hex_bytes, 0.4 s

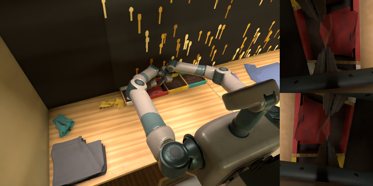R 165 1040 1077, -26 93 24, -32 -32 89, 2. L 69 1047 1041, -6 95 31, 32 32 -89, 3. Base. Camera 1097, -1 73 68, 100 1 0

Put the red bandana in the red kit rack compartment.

7D48BB8CB800800800FFF7F37298E0800800800FFF800800800
